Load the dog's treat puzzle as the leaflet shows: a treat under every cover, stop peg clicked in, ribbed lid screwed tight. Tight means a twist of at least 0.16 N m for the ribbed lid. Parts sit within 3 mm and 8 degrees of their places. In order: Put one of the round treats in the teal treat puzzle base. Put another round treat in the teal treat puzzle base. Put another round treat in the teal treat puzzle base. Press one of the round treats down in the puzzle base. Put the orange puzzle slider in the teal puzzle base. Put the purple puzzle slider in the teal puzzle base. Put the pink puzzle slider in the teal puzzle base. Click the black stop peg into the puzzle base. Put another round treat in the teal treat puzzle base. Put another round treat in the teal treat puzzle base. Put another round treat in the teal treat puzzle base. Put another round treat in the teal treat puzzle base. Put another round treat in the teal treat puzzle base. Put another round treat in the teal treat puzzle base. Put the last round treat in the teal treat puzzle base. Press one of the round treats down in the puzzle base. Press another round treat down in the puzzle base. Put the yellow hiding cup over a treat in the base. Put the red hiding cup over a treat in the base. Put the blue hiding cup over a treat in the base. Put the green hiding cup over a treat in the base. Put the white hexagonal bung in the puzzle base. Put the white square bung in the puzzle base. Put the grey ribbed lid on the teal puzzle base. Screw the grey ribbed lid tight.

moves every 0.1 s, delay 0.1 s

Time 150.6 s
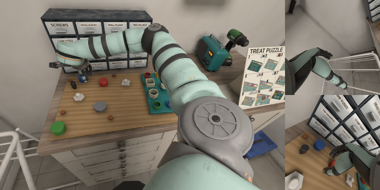C545 R436600374501600500493500600042t512512605i520566606m506566605e510541348 L384529258500600500578500437080t513510603i518411604m503410605e396510173 E448542

R466510498500483502500
R478508498500488502500
R489505499500493501500
R497502500
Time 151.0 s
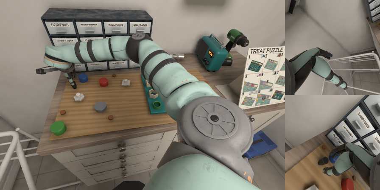C545 R423605373501600500472500596042t512512605i520566606m506566605e504545346 L384529258500600500578500437080t513510603i518411604m503410605e396510173 E448542

hold
hold
hold
R501499500
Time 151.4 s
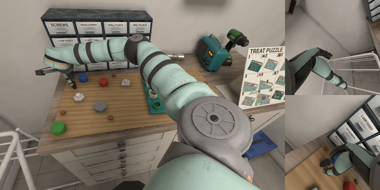C545 R422605373500600500470500595042t512512605i520566606m506566605e503546346 L384529258500600500578500437080t513510603i518411604m503410605e396510173 E448542

R501503501t500507500i500494500m500495500
R500511502t500513500i500488500m500489500
R500512501t500513500i500487500m500488500
R500505500t500508500i500494500m500489500
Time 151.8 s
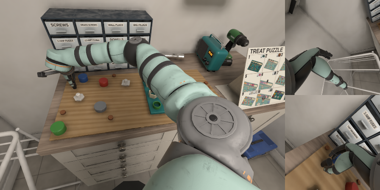C545 R422609374500600500470501595023t512522605i520557606m506558605e503548345 L384529258500600500578500437080t513510603i518411604m503410605e396510173 E448542

Rt500504500i500494500m500495500
Rt501503498i499497499m500500499
R503496499t501510497i499495498m499498498
R506491499500502500500t501513496i499495498m499496498
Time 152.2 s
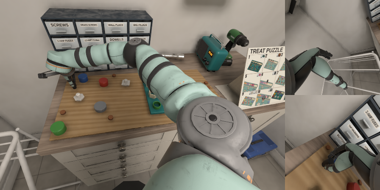C545 R422609374500600500470500595019t513523604i520554605m506555605e503548345 L384529258500600500578500437080t513510603i518411604m503410605e396510173 E448542

R515486499500505500500
R529481498500508500500i499494499
R541480498500509500500i499493498m500495498
R549482498500509500500t501513496m500494498
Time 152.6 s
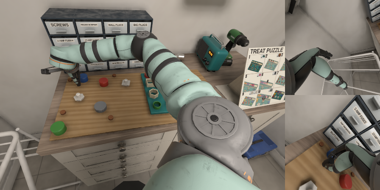C545 R431603374500600500478500598018t512524604i520554606m505555605e508544348 L384529258500600500578500437080t513510603i518411604m503410605e396510173 E448542

R553483498500509500500t501514496i498492498m500493498
R554486498499509499500t502515495i498492497
R554488497499509499500
R554489497499509499500m500493497
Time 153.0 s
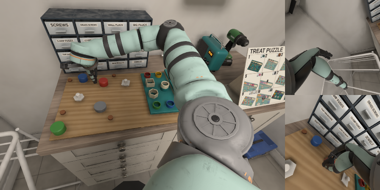C545 R456596373499600501493499600017t512525604i520553605m505555605e532534351 L384529258500600500578500437080t513510603i518411604m503410605e395510173 E448542

R555489498499509499500
R555490498500510499500
R555492498500510499500
R555493499499509499500
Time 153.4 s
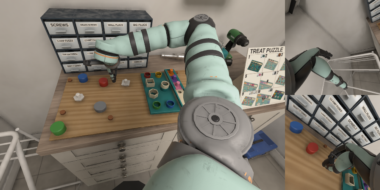C545 R480593372499600501507499600017t513524604i520553605m505554605e552530348 L384529258500600500578500437080t513510603i518411604m503410605e395510173 E448542

R556493500499509499500
R555494501499509499500
R555495502500509499500
R555496503500509499500
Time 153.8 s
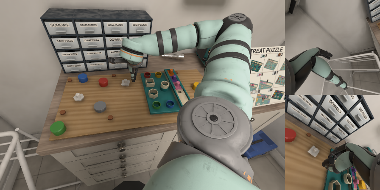C545 R504591373499600501520500598017t513524604i520553605m505554605e571526339 L384529258500600500578500437080t513510603i518411604m503410605e395510173 E448542

R555497502499510499500
R555498501500510499500t500515496i499492498
R554499498500509500500
R554500495500509500500e528496465
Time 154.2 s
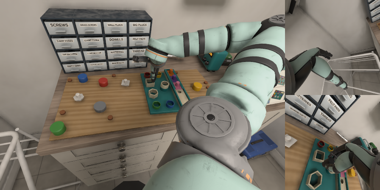C545 R528591374499600500534500594017t512524604i520553605m505554605e587522325 L384529258500600500578500437080t513510603i518411604m503410605e395510173 E448542

R554503493500509499500e526497464
R553507491500509499500e522497465
R546511490500509499500
R536515491500509500500
